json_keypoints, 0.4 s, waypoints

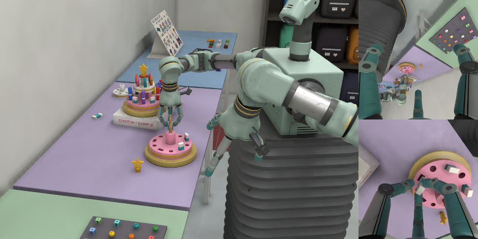R 422 -275 111, -1 -8 -100, 4 100 -8, 21, tips 0 -18 147, 17 9 147, -16 10 147. L 323 379 342, 17 -39 -91, 61 76 -21, 142, tips 0 82 147, 71 -41 147, -71 -41 147. Base. Camera 508 1228 831, -7 -90 -43, -100 8 1
{"right": {"points": [423.2, -265.0, 230.4, 420.8, -295.2, 112.5, 422.6, -254.4, 109.1], "thumb": [0.0, -17.6, 147.1], "index": [16.6, 9.0, 147.0], "middle": [-16.3, 9.8, 146.8]}, "left": {"points": [303.1, 425.9, 450.4, 372.8, 440.7, 324.3, 273.3, 317.6, 359.0], "thumb": [0.0, 82.0, 146.6], "index": [71.1, -41.0, 146.5], "middle": [-71.1, -41.1, 146.5]}, "base": [0.0, 0.0, 0.000]}

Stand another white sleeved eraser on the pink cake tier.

{"right": {"points": [424.9, -254.3, 230.6, 421.8, -287.4, 114.6, 423.1, -261.8, 110.1], "index": [2.9, 6.7, 141.1], "middle": [-2.9, 7.4, 141.8]}, "left": {"points": [303.6, 427.1, 449.9, 373.4, 441.7, 323.8, 273.9, 318.7, 358.7]}, "base": [-0.1, 0.1, 0.000]}
